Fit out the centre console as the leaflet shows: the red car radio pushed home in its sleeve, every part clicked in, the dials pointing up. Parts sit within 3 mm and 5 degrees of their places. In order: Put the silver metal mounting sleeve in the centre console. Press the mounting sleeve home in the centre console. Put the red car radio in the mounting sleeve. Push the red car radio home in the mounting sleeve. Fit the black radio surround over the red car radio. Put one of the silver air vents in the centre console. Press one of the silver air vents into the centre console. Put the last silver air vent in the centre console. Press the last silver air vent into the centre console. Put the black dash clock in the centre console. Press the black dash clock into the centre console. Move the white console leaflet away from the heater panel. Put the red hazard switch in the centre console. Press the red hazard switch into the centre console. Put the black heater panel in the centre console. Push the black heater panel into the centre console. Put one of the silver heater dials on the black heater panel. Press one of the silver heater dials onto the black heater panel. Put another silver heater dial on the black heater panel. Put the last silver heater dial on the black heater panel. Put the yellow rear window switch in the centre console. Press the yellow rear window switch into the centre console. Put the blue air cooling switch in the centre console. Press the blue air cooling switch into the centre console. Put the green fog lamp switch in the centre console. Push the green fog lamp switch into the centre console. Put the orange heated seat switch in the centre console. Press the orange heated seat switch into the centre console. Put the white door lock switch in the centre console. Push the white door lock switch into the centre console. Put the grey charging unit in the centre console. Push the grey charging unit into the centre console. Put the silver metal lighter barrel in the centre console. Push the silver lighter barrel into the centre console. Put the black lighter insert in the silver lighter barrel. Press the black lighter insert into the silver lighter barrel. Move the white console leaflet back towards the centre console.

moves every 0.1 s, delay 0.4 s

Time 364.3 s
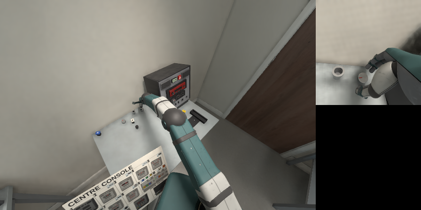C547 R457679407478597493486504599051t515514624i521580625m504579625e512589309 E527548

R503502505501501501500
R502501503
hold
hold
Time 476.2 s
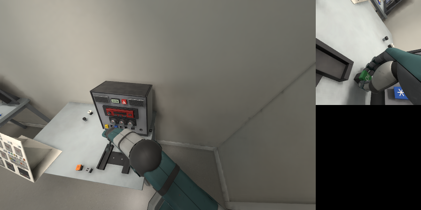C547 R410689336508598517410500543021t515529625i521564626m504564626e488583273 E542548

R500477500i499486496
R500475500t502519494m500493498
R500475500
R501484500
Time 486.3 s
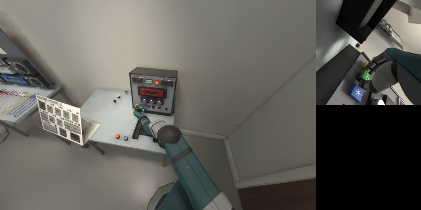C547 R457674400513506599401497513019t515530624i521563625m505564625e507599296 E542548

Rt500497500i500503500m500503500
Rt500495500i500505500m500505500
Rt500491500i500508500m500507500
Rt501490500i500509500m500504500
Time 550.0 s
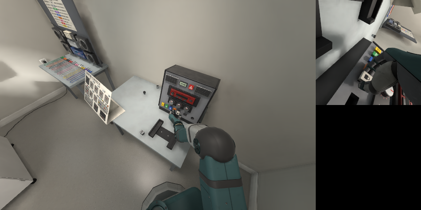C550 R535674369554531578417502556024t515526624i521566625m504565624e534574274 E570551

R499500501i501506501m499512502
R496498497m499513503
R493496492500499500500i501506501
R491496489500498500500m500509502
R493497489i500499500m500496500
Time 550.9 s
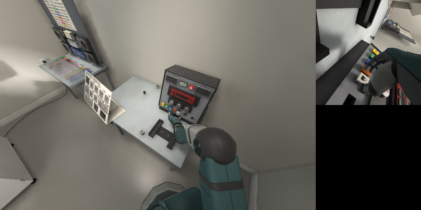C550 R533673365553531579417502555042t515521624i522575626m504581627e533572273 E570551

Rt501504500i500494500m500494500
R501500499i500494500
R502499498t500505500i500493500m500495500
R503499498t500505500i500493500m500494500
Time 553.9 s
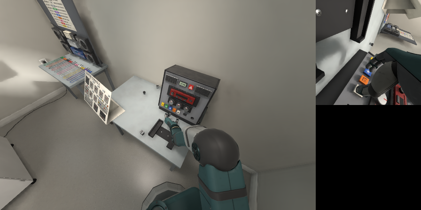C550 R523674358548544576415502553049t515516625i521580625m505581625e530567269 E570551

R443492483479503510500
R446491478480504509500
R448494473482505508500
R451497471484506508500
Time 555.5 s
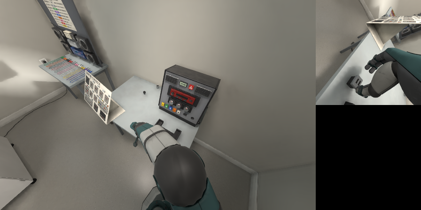C550 R462678334522596517422507562047t515516625i521577626m504578625e506561256 E570551

R503510500
R504513501
R505512502
R505511502
R504511502
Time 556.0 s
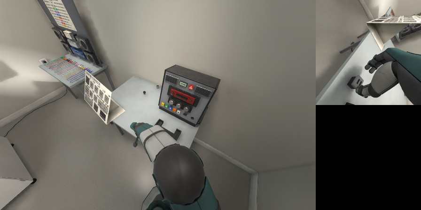C550 R462680334522596517422506563047t515516625i521577626m504578625e506562257 E570551

R502509502
R501507501500500500500
R501504500
R501503500
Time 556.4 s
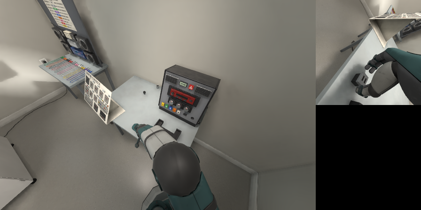C550 R464685334522596517423507563047t515516625i521577626m504578625e505565259 E570551

hold
R501501499
hold
R500500500
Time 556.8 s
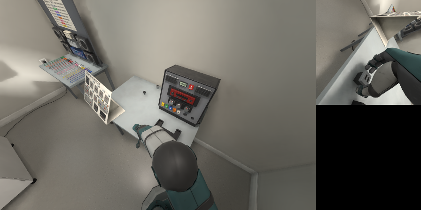C550 R464687335522596517423507563047t515516625i521577626m504578625e505567261 E570551

hold
hold
hold
Rt500512500i500488500m500488500
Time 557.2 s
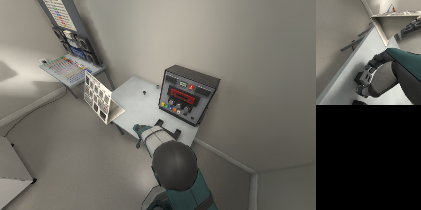C550 R465688335522596517423507563047t515516625i521577626m504578625e505567261 E570551

hold
Rt500512500i500489500m500489500
Rt500504499i500496499m500499499
Rt501512496i499493497m500498498
Rt502520494i499488496m500496498
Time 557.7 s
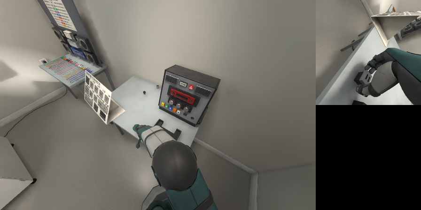C550 R464688335522596517423507563036t515521625i521571626m504572625e505567261 E570551

R500497500t502520494m500494498
R500492500t502520494i500486496m500493498
R500485500
R500480500
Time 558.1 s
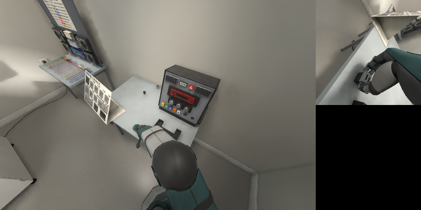C550 R464688335522596517423507563028t515525624i521568625m504568625e505567261 E570551

R500476500t501519495
R501474500500500500500
R501479501
R501490501
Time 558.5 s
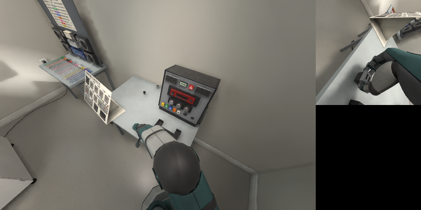C550 R464684335522596517423507563027t515526624i522568625m504568625e506565260 E570551

hold
R501500500
hold
R508497508503498499500
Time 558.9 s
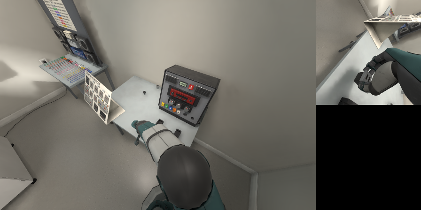C550 R464674335522596517423507563027t515526624i522567625m504568625e508559256 E570551

R520494524509495496500
R533490531514493494500
R542489525517492492500
R548489513519491490500
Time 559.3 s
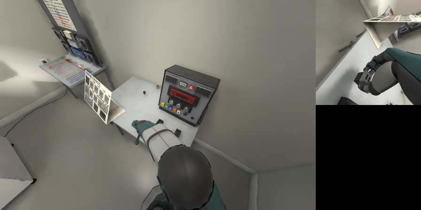C550 R465674336523596518423507563027t515526624i522567625m504568625e508559256 E570551

R552492502520492489500
R553495494521493489500
R553495490523494488500
R550494491524496488500
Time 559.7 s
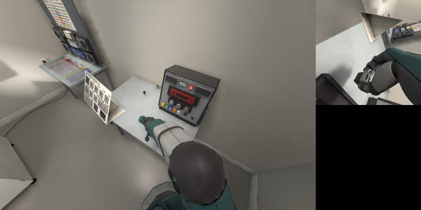C550 R479670347528587540417502555027t515526624i522567625m504568625e513558257 E570551

R547494495524498488500
R546496502524500487500
R546499510524502487500
R547505514523505488500
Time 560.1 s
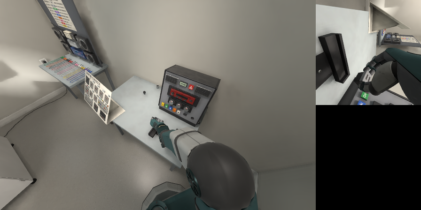C550 R501666345536565568412500547027t515526624i522567625m504568625e521554256 E570551

R548513515522506488500t503520494
R545517513519507489500
R537518509514506492500
R528515506509505495500
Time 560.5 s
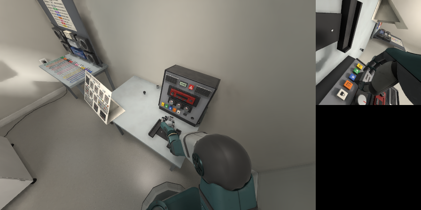C550 R520664348545531584412499547027t515526624i522567625m504568625e527558262 E570551

R520511506506504497500
R513507507503502498500
R508505507501501499500
R505503506500501500500
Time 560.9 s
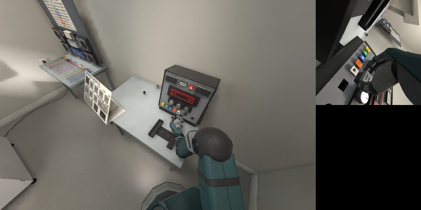C550 R536669352555504584416498555027t515526624i522567625m504568625e533575274 E570551

R503502505
hold
hold
hold
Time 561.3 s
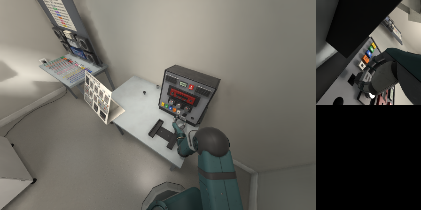C550 R542672355557499582418498557027t516526624i522567625m504568625e536581278 E570551

R501499501498500501500
R501499501496500502500
R502499501496500502500
R502499501496500502500
R502499501495500502500
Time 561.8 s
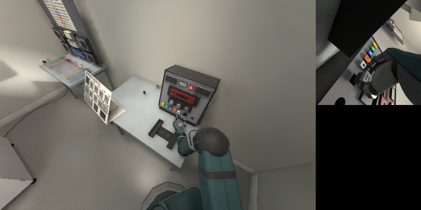C550 R542672356558499582418498558027t515526624i522567625m504568625e536582278 E570551

R502499501495500502500
R502499501495501503500
R502500501495501503500
R502499501496501502500
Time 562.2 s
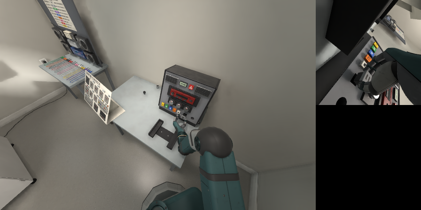C550 R543672357558505581419499558027t516526624i522567625m504568625e537579277 E570551

R501499502496501502500
R502500503
R502500503
R502501503
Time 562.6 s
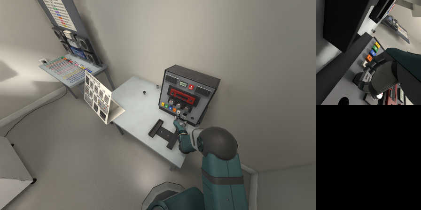C550 R544672357558513580419501559027t516526624i522567625m504568625e537576275 E570551

R502501503
R501500502
R500500502
R499500503
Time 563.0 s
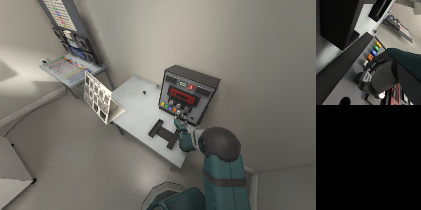C550 R544672358559517579420501559027t516526624i522567625m504568625e538574274 E570551

R499500503
R499500504
R499499504
R500498504501500499500
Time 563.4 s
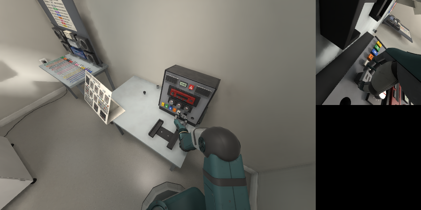C550 R545673359559517579420501560026t516526624i522567625m504568625e538575275 E570551

R500498504t501519495i499486496
R500499504502500499500
R501500504503500498500
R501502504504500498500
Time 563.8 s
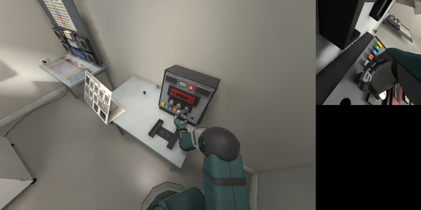C550 R545673360559517579420501560026t516526624i522567625m504568625e538575275 E570551

R501502505504500498500
R501502505504500497500
R501502503503500497500
R501502504503500498500
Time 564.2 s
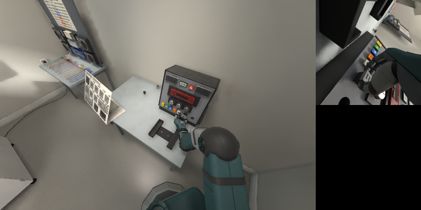C550 R545672360559514579420502559026t517527624i522568625m504568625e538576275 E570551

R501502504504500498500t500518495i499485496
R502502504504500498500
R502502504504500498500
R502502504503500498500
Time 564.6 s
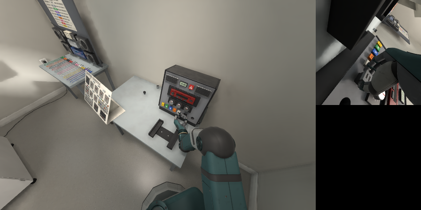C550 R545673360559508580419502559026t516526624i522568625m504568625e538579277 E570551

R502503504503500498500
hold
Rm501491497
hold
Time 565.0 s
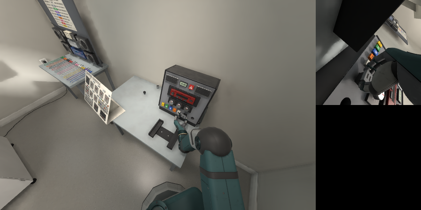C550 R545674360559502581419501559026t515527624i521568625m504569625e538582279 E570551

hold
R500500501
R498500499
R497499497500499500500
R496498495
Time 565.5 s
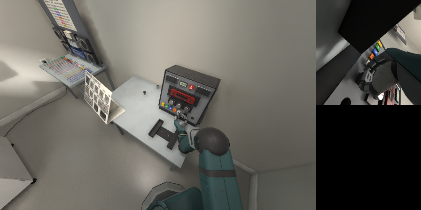C550 R545674360559499581419501559026t514527623i521568625m505569625e538584280 E570551

R496498494t503519495
R496498494
R497499496500499500500
hold
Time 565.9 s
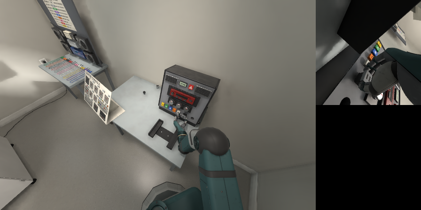C550 R544674359559499581419501559027t514526624i521567625m505568625e537584279 E570551

hold
hold
R501499500498500501500
R501498500497500502500
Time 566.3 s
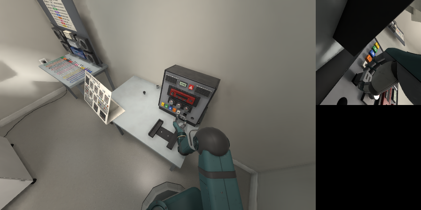C550 R543673357558499581419501558027t515526624i521567625m505568625e537583278 E570551

R501497500496500503500
R501498500496500503500
R501498500496500503500
R501498500495500504500
R501498500495501504500t503520495m500494498
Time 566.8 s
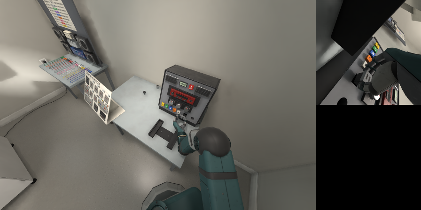C550 R543673357558502581419501558027t515525624i521567625m505568625e537581278 E570551

R501498500496501503500
R500498501496501503500
R500498502496501503500
R501499502497501503500
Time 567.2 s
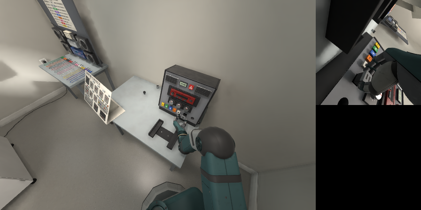C550 R543672357558510581419501559027t515525624i521567625m505568625e537577276 E570551

R502499503498501502500
R502500503
R502501503
R502501503
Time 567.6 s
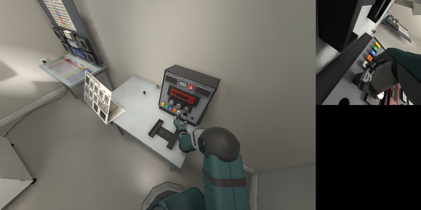C550 R543672358558518579419501559027t516525624i521567625m505568625e537574274 E570551

R501500503
R499500502
R498500503
hold
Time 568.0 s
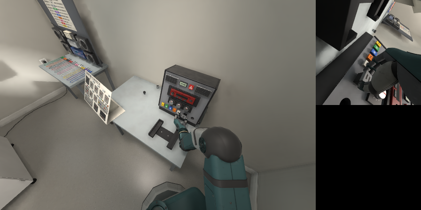C550 R544672359559520578420500560027t516525624i521567625m505568625e538574274 E570551

R499499502
R500498502500500499500
R500498502501500499500
R500498502502500499500
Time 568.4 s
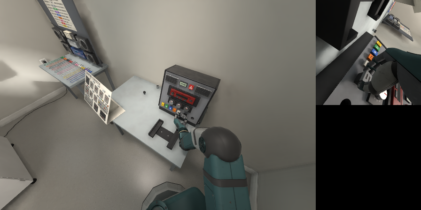C550 R544672360559520578420500560027t516525624i521567625m505567625e538574274 E570551

R501499502503500498500
R501500501503500498500
R501501501503500498500
R501502502504500497500
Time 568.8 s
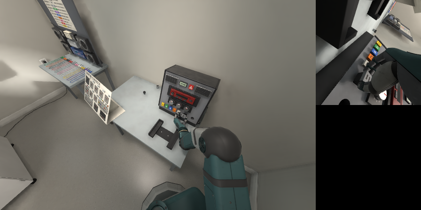C550 R544672360559519579420501560027t516525624i521566625m505567625e538574274 E570551

R502502502504500497500
R502502502504500497500
R501502501503500497500
R501502501503500498500
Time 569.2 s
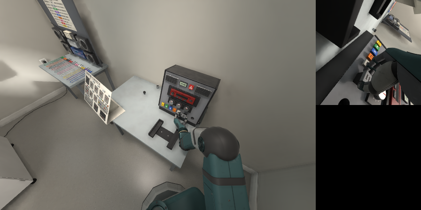C550 R544672361559515579420501559027t516525624i522566625m505567625e538576275 E570551

R501502500504500498500
R502502500504500497500
R502502500503500497500
hold
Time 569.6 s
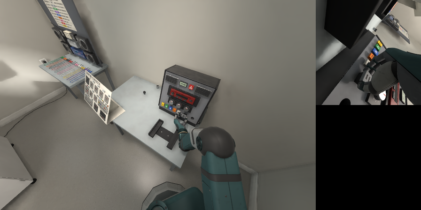C550 R545673361559509580419501559027t516525624i522566625m505567625e538579277 E570551

hold
hold
Rt501510497i499493498m500497499
Rt500501500i500499500m500499500
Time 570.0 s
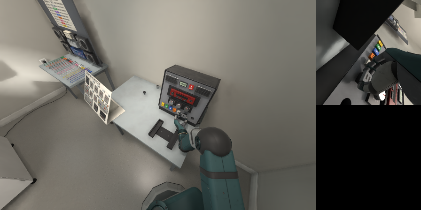C550 R545673361559503580420501559027t516525624i521567625m505567625e538582278 E570551

Rt500498500i500502500m500502500
Rt500496500i500504500m500504500
Rt500493500i500508500m500508500
Ri500507500
R500500500t500497500i500504500m499503500
hold
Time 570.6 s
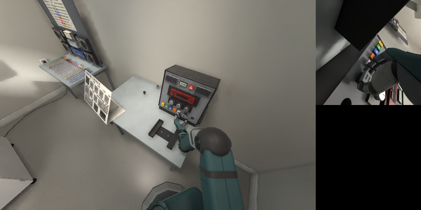C550 R545674361559502580420501559031t516523625i521569626m505569625e538583278 E570551

R499500499
R498499497
R498498496
hold
hold
